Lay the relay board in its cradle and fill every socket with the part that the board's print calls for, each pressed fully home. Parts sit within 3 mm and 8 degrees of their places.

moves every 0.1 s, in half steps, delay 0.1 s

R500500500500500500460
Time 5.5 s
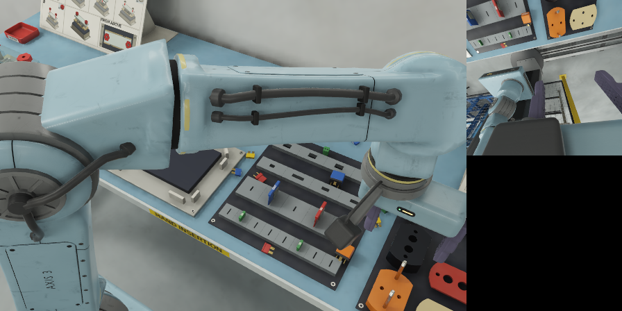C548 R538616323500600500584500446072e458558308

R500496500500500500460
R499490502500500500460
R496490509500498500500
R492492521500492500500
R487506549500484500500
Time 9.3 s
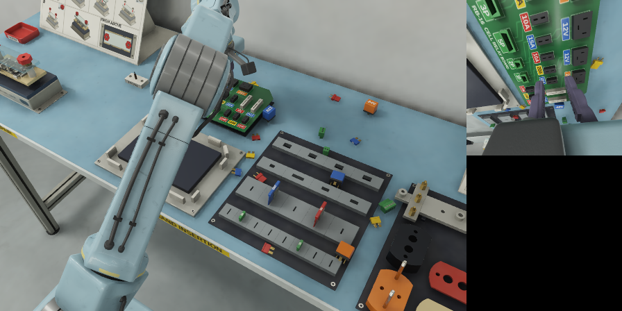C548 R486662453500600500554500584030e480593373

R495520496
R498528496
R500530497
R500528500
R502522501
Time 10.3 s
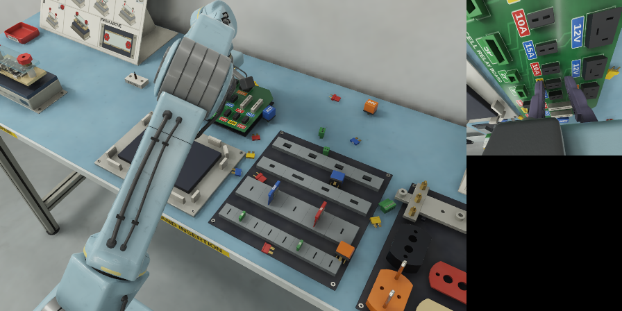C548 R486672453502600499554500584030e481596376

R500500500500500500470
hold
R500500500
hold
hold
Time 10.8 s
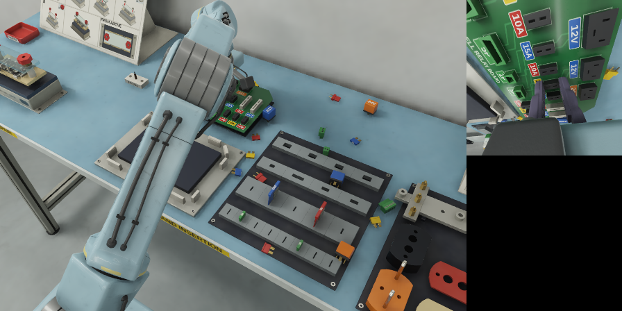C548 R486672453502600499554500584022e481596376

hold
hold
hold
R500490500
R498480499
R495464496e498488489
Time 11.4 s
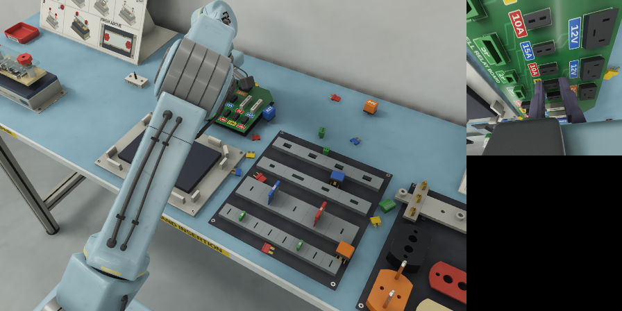C548 R486670453502600499554500584022e481596375

R491454489
R479462470
R466478448
R454490427
R443496415500500503500
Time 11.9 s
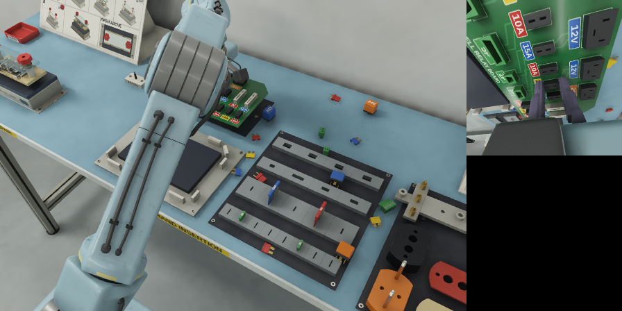C548 R479662442502600499554500584022e479585365

R441500411
R441502411
R441502411502500501500
R443504412e473456441
R453512422
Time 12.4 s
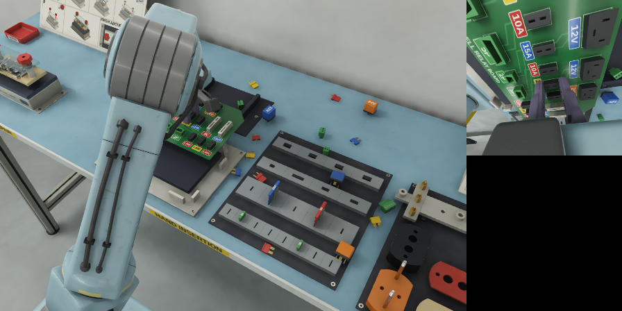C548 R465663420501600500554499584022e471571348

R463520439499500502500
R474526461
R487526481
R496522492
R498512499
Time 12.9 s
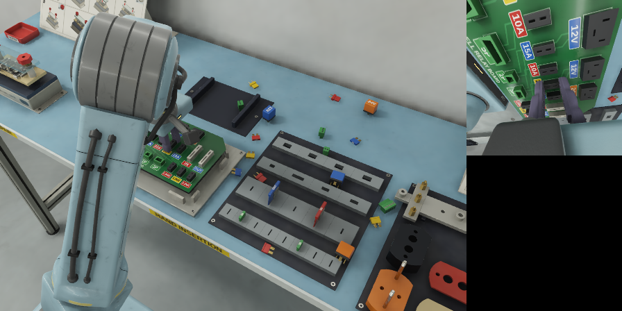C548 R457669408500600500554500584022e469568345

hold
hold
hold
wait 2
R500500500
R501504498
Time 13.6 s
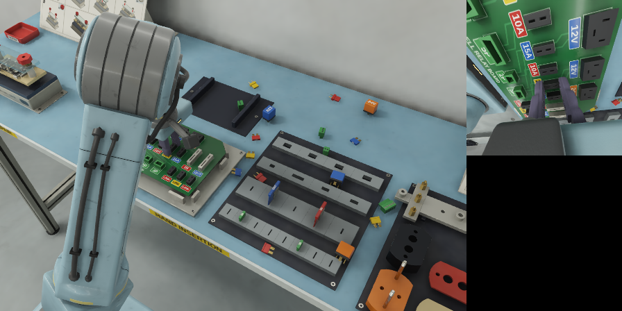C548 R457670408500600500554500584022e469568345

hold
R498504499
R498504499
R500506500
R500506500
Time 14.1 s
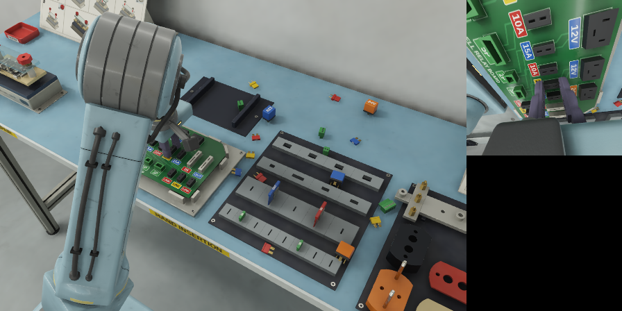C548 R457672408500600500554500584022e470569346

R499504502
R500504503
R502504501
R502506501
R502506501
R502508501
R502500501
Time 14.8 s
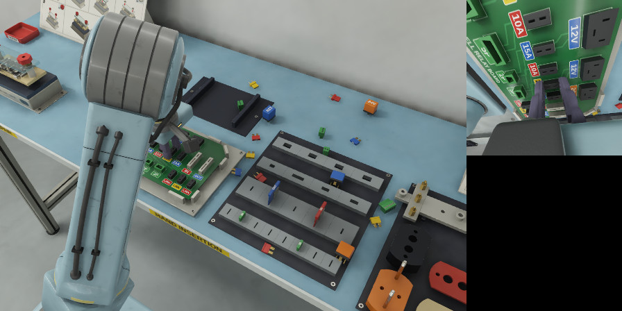C548 R457673408500600500554500584022e470569347

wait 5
R502500501500500500514
R502500501500500500507
hold
hold
R500496500
R498490499
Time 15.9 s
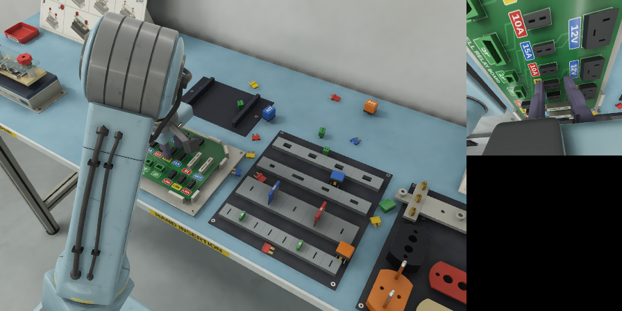C548 R457673408500600500554500584029e470569347

R501474496501502498500
R509456494500508500500
R528452485502522501486
R553464471500542503500
R576476459500564503500
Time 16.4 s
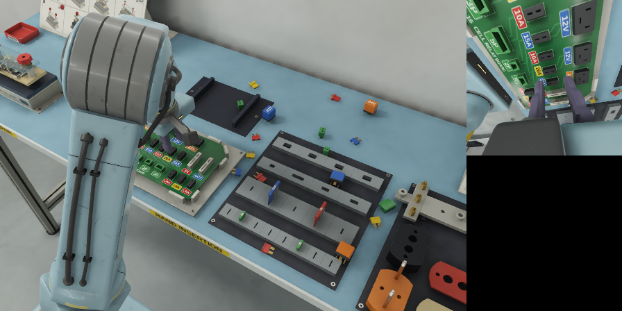C548 R461664406500600501564500577022e466564338

R597488451499582504500
R609496445499590504500
R613500439499594504500
R612496437499594504500
R612488440499592504500
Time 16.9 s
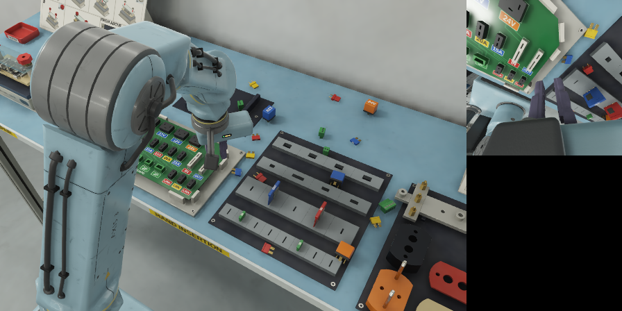C548 R488661391496600502600503508015e467562328

R603486449496582505500
R588488457496568505500
R563492471498548503500
R534496483499526502500
R515500493500512500500
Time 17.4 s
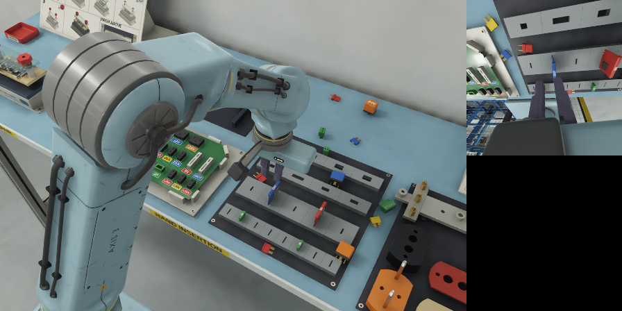C548 R511658380494600504585507448015e471563325

hold
hold
hold
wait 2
R498500499
R497500498
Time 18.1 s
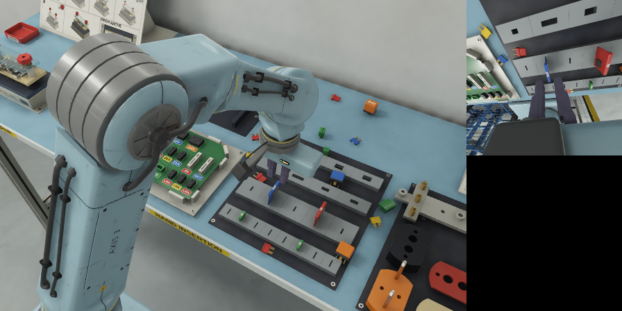C548 R512658380494600504584507445015e471563325

R495506496
R494512498
R496518499
R497522500
R497524500
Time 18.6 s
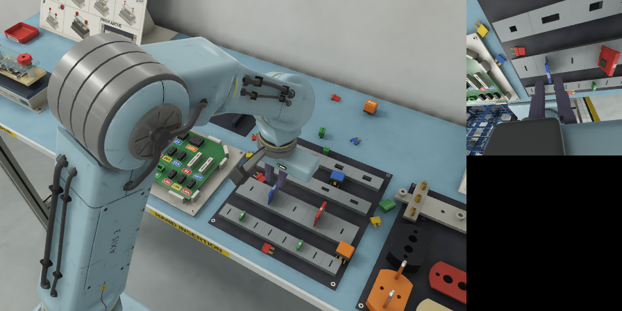C548 R511662379494600504584507445015e472563326

R499522502
R502520501e518506503
R502516501e516506502
R504512498
R505506496
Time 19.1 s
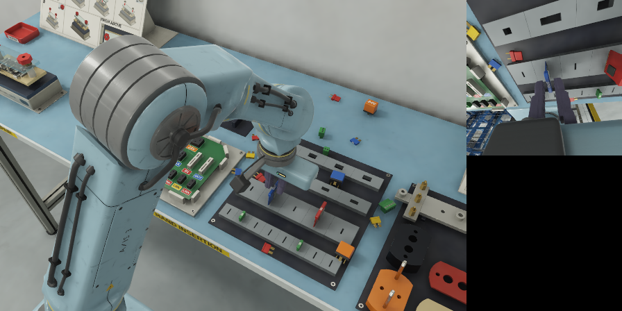C548 R511667379494600504584507445015e476565326

R506504495
hold
hold
R499500502498500499485
hold
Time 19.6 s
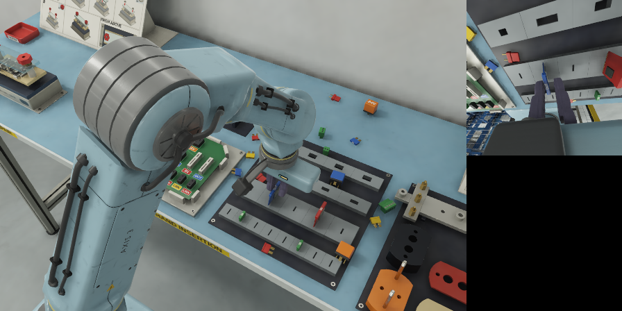C548 R512667379495600504584507445012e476565327

hold
hold
hold
hold
hold
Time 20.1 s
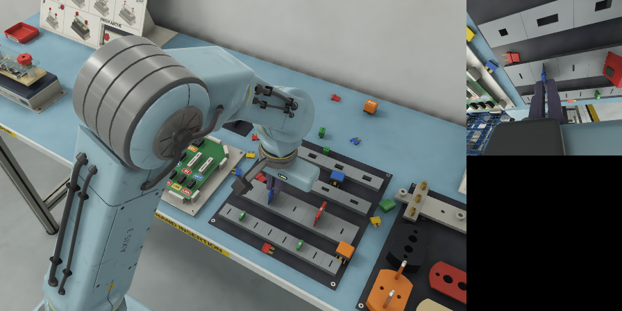C548 R512667379495600503584506445005e476565327

hold
R500492500
R500482500
R492464504
R480452510
R458456524498500499500
R436472538498500496500
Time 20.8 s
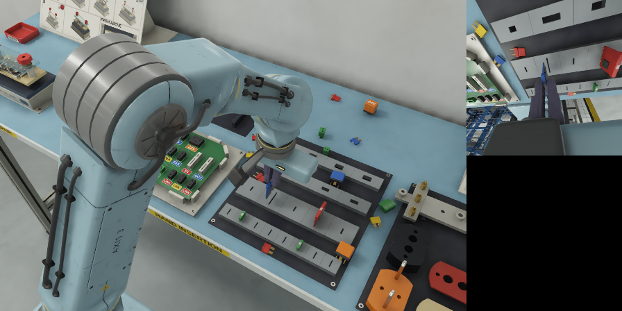C548 R509659381495600503583506445005e469562325

R411486554498500496500
R396494563498500496500
R398500560496500495500
R408504549496500495500
R435506535
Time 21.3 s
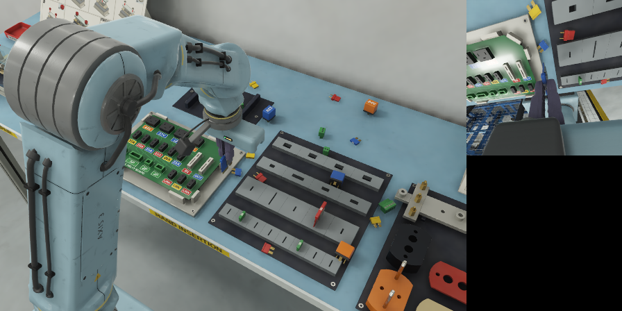C548 R484656395500600500584500445005e460561331

R464506523
R485504511500500500500
R495504504
hold
R503502500
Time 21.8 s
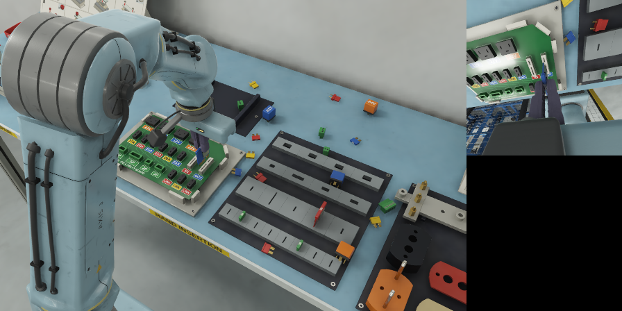C548 R477658399501600500584499445005e459561333

hold
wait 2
R500502500
R500506500
R500510503
R500510503
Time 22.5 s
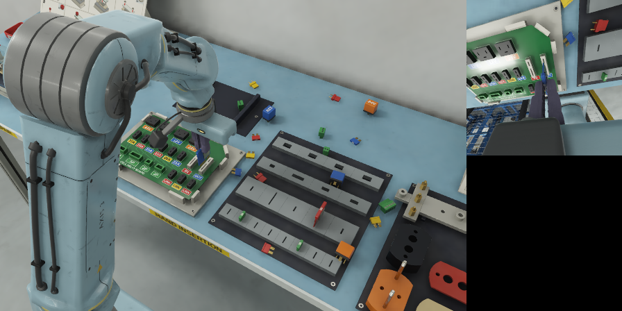C548 R477659399500600500584500445005e460562334

R502508501
R500506500
R500506500
R502504501
R502504501
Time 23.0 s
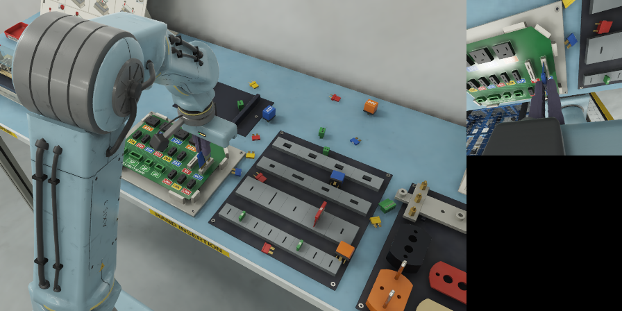C548 R477661400500600500584500445005e461562335

R502506501
R500506500
R500508500
R500508500
R500510500
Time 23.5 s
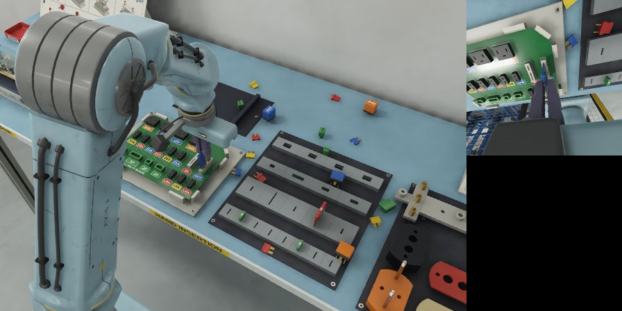C548 R477661400501600500584500445005e461562336

R500512500
R498514499
R498514499
R498514499
hold
